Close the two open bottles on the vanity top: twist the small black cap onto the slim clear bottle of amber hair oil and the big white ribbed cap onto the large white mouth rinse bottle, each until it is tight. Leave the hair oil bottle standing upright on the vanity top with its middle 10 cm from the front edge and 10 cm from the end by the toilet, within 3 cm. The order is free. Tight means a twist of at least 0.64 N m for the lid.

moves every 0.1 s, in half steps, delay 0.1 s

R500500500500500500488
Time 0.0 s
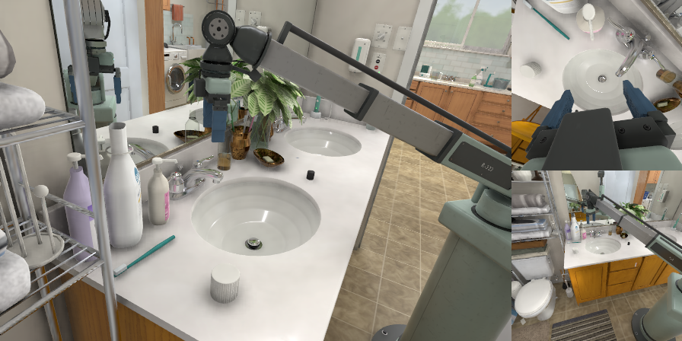C526 R480562426500600500467500594094e504513430

R503510485498498504500
R507524461494496512500
R512538436491496520500
R514548419489494524500
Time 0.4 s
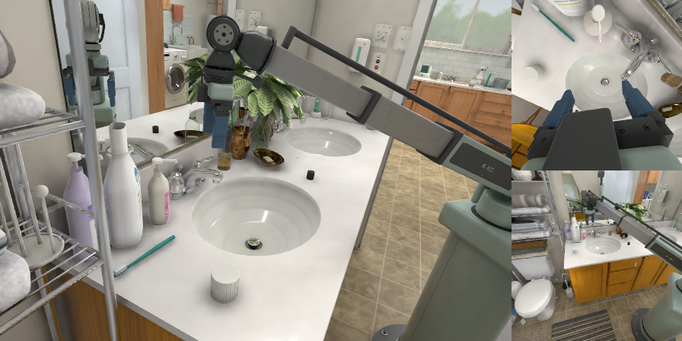C526 R481566421494600497466500594086e506516428

R516552409489492527500
R515554405487492529500
R517556404486492530500
R517556404486492530500
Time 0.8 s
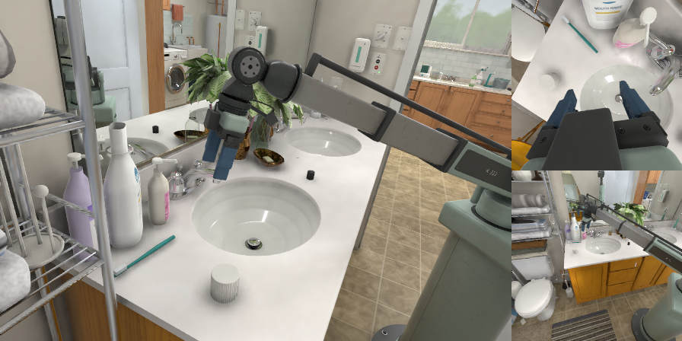C526 R484577402475596488461501592082e520527416

R518554405486492530500
R518554402486492530500
R518552405486492530500
R517552406487494529500
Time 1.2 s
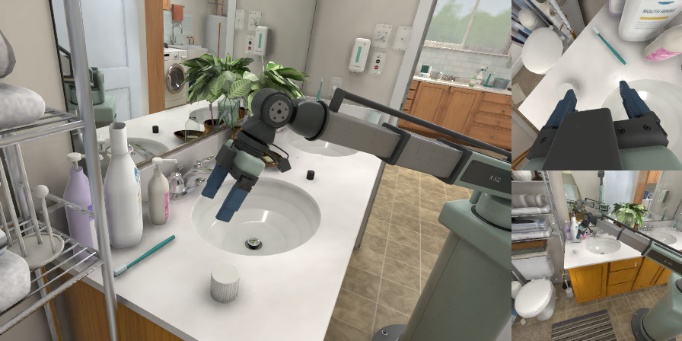C526 R488588382457587477455501589082e534542404

R516546415489494524500
R515540426491494518500
R513534440494496512500
R511530453
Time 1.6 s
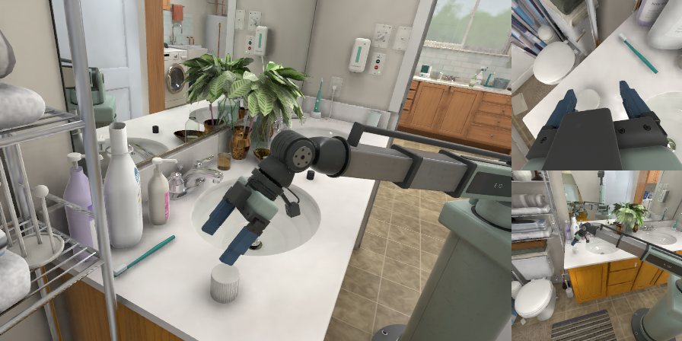C526 R491598365445578469451500587082e545556393

R509518470
R504508486
hold
hold
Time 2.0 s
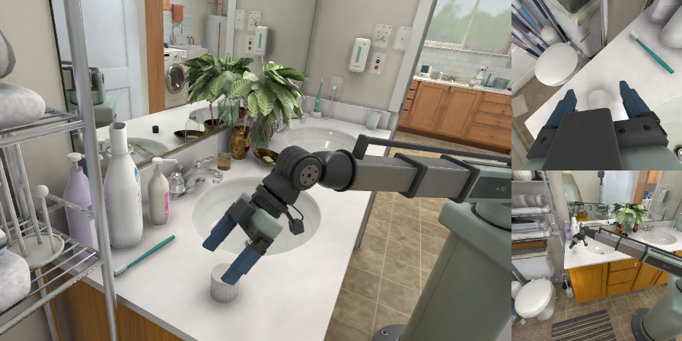C526 R493601360444577469451500587082e547561388

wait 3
R500526500
R499550498
R500560497499500498500
R500552497
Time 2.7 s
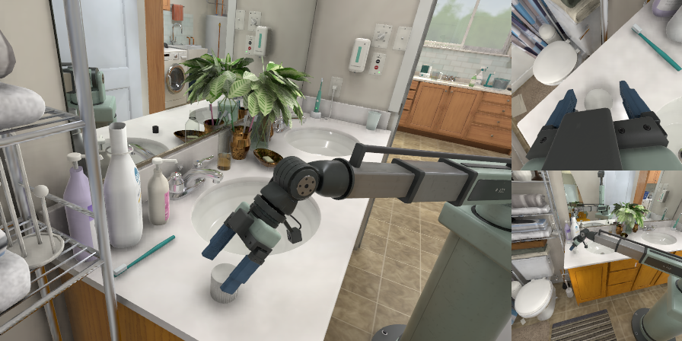C526 R492608359444577469451500587082e547565388

R500546500
R500532500
R500518500
R500506500
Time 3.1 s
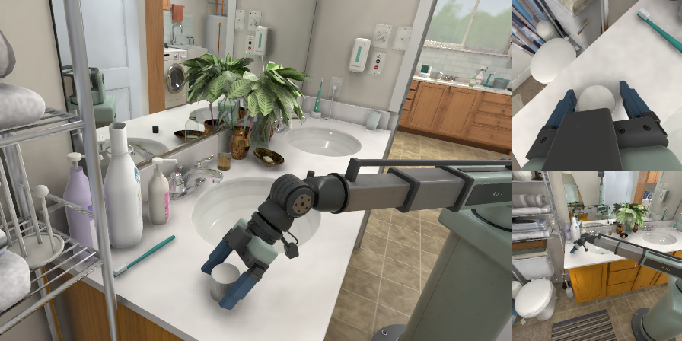C526 R492616359444577468451500587082e547574388

hold
R500500500500500500460
R500500500500500500460
R500500500500500500460
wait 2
R500500500500500500460
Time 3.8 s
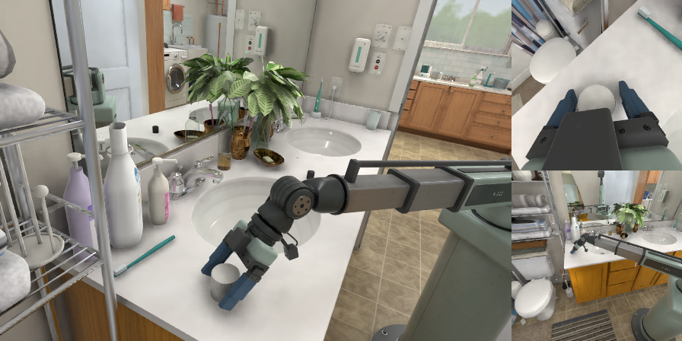C526 R492617359444577468451500587075e547574388

R500500500500500500460
R500500500500500500460
R500500500500500500490
R500500500500500500490
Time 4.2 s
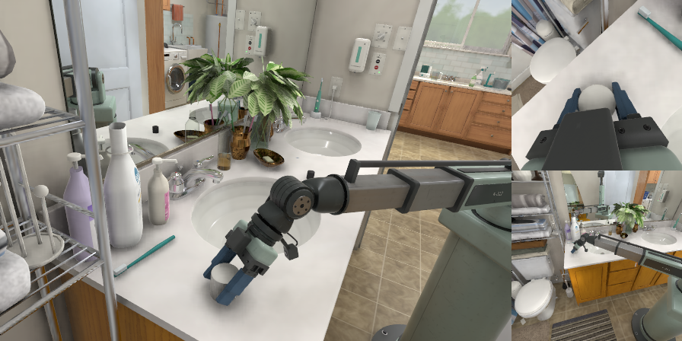C526 R492617359444577468451500587055e547574388

R500500500500500500490
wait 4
R500470500
R500440500
R497414503500496500500
R487402506500490500500
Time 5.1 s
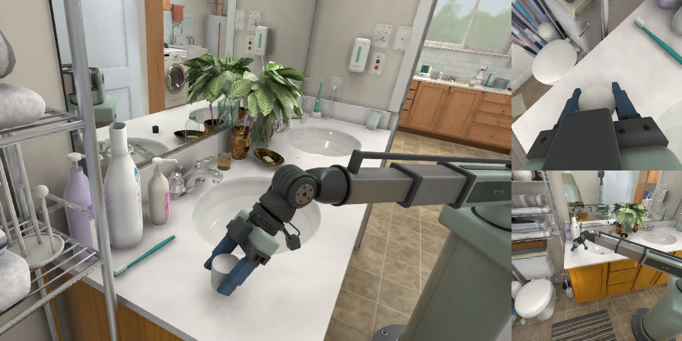C526 R492608359444577468451500587055e547569388

R476398515500482500500
R464398522500478500500
R450408530500478500500
R440414534500478500500
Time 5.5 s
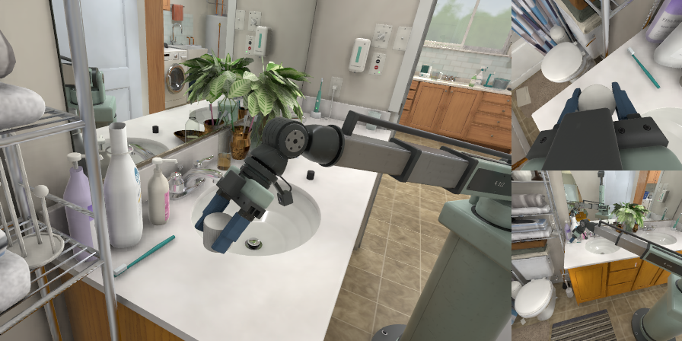C526 R487587363449577462440500580055e540551393

R434418539500478500500
R436422539498478501500
R435422540498478501500
R436420539500478500500
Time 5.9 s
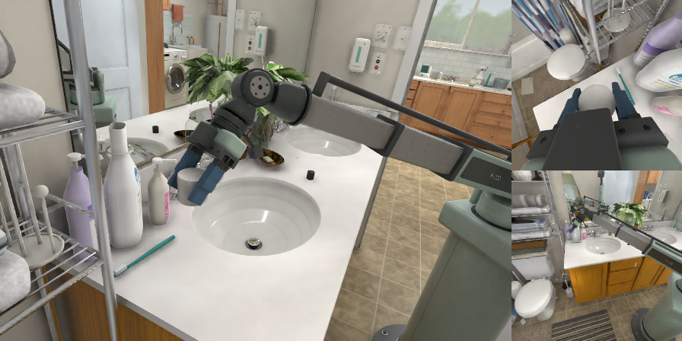C526 R473570371456577454428500569055e524535403

R436420539500478500500
R435420540500478500500
R433424542500478500500
R430428541500478500500
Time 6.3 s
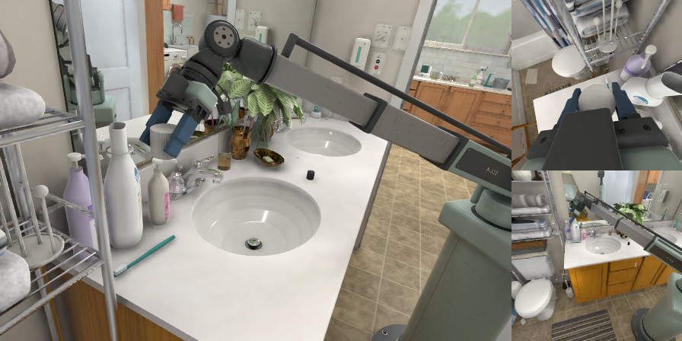C526 R460553379464577447418500557055e506519414

R425438548500480500500
R424454546500480500500
R425472548500482500500
R435484540500486500500
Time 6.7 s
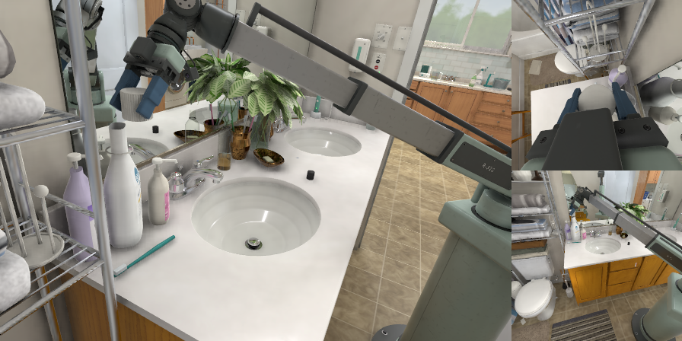C526 R444541389472577442410500544055e486507424

R447496533500492500500
R457500527
R476502515
hold
